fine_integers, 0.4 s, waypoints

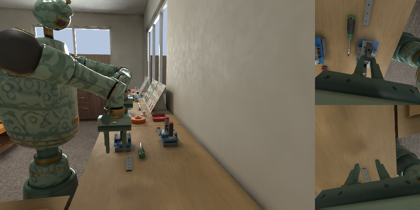R 377 -308 927, 0 0 -100, -100 -4 0, 45. L 377 5 940, 0 0 -100, -100 -2 0, 19. Base. Camera 455 -958 1216, 11 97 -20, 99 -11 1
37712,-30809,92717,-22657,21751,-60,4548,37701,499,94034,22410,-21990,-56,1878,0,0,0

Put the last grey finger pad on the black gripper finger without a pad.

37729,-30809,92693,-22661,21752,-59,4548,37742,481,93631,22405,-21993,-51,879,13,4,0
